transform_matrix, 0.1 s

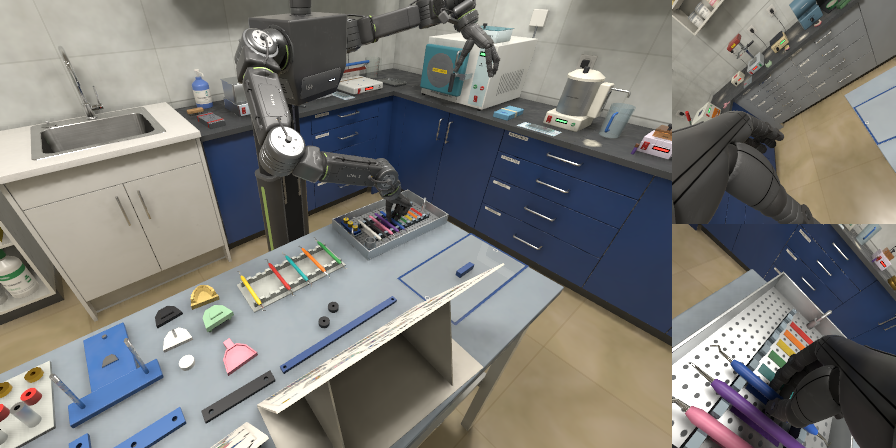R 456 -61 25, -4 -14 -99, 33 93 -14, 6, tips 13 28 105, 20 47 105, 5 47 104, -9 36 47, -18 35 42. L 539 181 439, 0 0 -100, -100 0 0, 81, tips 13 10 103, 18 -89 104, 3 -90 105, -11 -90 102, -24 -88 86. Base. Camera 828 -864 647, -48 64 -60, 80 60 0
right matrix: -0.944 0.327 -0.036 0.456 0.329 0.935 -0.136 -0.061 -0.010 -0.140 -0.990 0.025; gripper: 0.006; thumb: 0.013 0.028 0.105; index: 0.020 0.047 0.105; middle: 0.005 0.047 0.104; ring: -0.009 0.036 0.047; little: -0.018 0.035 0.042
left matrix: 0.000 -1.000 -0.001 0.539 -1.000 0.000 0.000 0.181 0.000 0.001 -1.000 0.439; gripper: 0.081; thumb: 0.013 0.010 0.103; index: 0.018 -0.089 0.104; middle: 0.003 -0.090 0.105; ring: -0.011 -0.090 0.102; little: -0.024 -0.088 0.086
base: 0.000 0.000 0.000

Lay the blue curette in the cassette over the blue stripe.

right matrix: -0.944 0.327 -0.038 0.457 0.329 0.934 -0.136 -0.061 -0.009 -0.141 -0.990 0.022; gripper: 0.008; index: 0.020 0.049 0.105; middle: 0.005 0.049 0.104; ring: -0.009 0.035 0.047
left matrix: 0.000 -1.000 -0.002 0.540 -1.000 0.000 0.000 0.181 0.000 0.002 -1.000 0.439
